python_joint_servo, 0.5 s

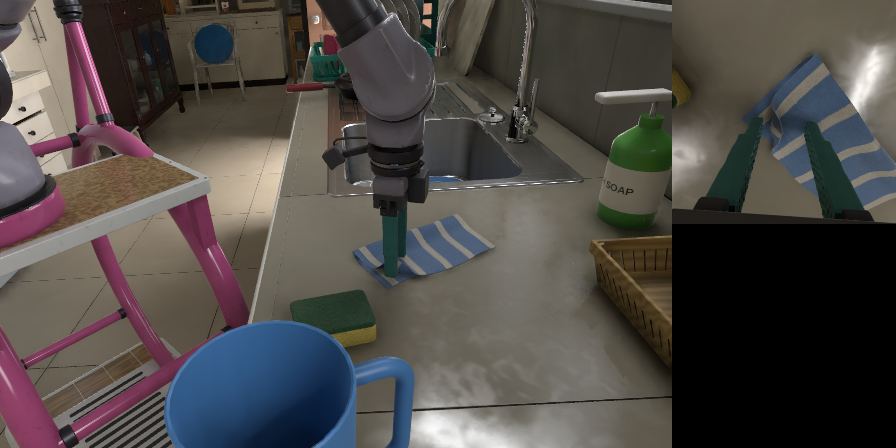R joints -44 44 -3 106 -6 36 6, 638 283 922, 0 0 -100, -42 91 0, 42. Camera 976 -155 1291, -63 60 -49, 72 70 -6
arm.servo_j([-0.774, 0.762, -0.050, 1.842, -0.097, 0.621, 0.097])
arm.gripper.move(0.042)

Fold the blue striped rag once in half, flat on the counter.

arm.servo_j([-0.671, 0.751, -0.038, 1.886, -0.098, 0.581, 0.022])
